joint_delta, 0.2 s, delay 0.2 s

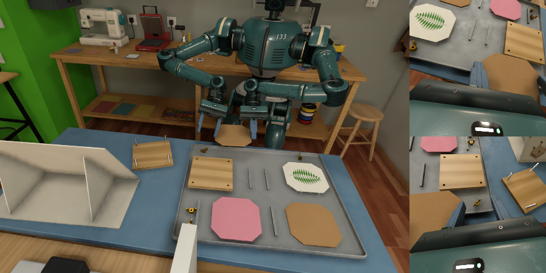R joints 73 40 -92 117 -158 73 63, 527 -111 85, 76 7 -65, 30 -92 25, 58. L joints 78 17 -100 113 -149 106 115, 466 63 76, 69 28 -67, 35 -94 -3, 0. Torso joints 376. Base. Camera 1242 158 620, -75 -29 -59, -38 92 3

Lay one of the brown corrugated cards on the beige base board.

R499499502504504490502503 L500499503501496490500500 B506469511
